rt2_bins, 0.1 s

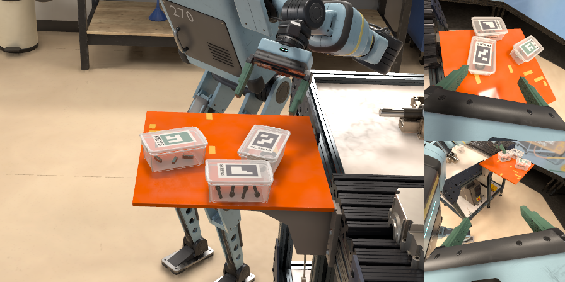R 341 -34 1204, 15 80 -58, 96 1 26, 110. L 480 586 1093, 71 17 -68, 31 -95 8, 110. Camera 1505 1403 1724, -63 -60 -49, -70 71 4

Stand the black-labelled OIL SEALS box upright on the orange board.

0 128 128 128 128 128 128 0 134 137 127 131 128 131 0
